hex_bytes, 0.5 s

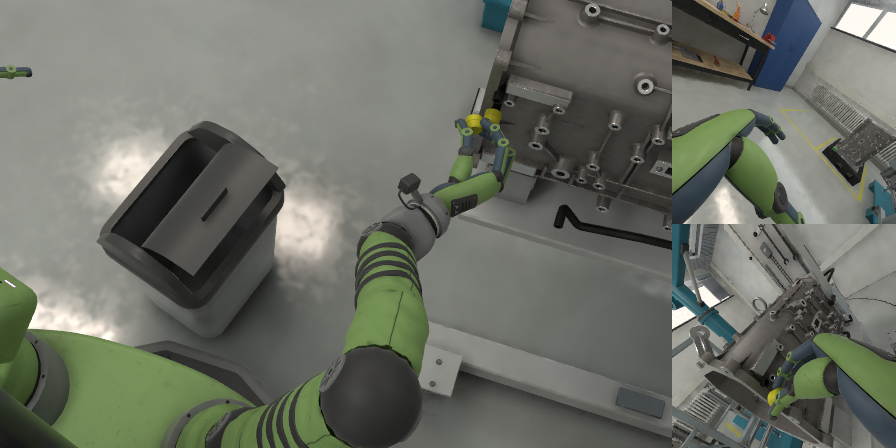R 205 1393 693, 12 28 95, 99 -2 -12, 18, tips 15 22 147, 24 55 144, 5 55 144. L -557 1552 923, 62 47 63, 72 -2 -69, 118, tips 15 27 141, 23 -110 144, 6 -110 144. Camera 2358, 0 93 36, 100 0 0

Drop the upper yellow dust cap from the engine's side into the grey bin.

6FC47C8E8B1556F63CF908008008008008008008008008007FF8007FF800800800000800800800800800800800800800
